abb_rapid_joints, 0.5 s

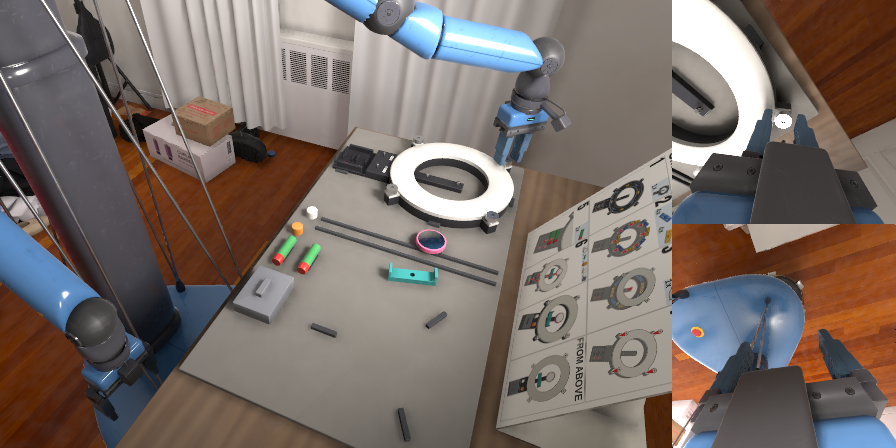R joints -2 -34 86 0 -52 2, 136 -214 553, 0 0 -100, 0 -100 0, 94. L joints 30 53 27 0 -80 108, 616 520 818, 0 0 -100, 68 73 0, 33. Torso joints 659. Base. Camera 658 -408 1393, -32 65 -69, 88 47 3
T_ROB_R: MoveAbsJ [-1.9,-33.9,85.9,0.0,-52.1,1.9], vmax, fine, tool0;
T_ROB_R: g_MoveTo 94.0;
T_ROB_L: MoveAbsJ [29.5,52.7,27.5,-0.2,-80.3,107.6], vmax, fine, tool0;
T_ROB_L: g_MoveTo 33.3;
Set_torso [659.0];
Set_base [0.0,0.0,0.0];

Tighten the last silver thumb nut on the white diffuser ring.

T_ROB_R: MoveAbsJ [-1.8,-33.9,85.9,0.0,-52.0,1.8], vmax, fine, tool0;
T_ROB_L: MoveAbsJ [29.4,52.8,27.2,-0.3,-80.0,163.4], vmax, fine, tool0;
T_ROB_L: g_MoveTo 1.6;
Set_base [-0.1,0.1,0.0];
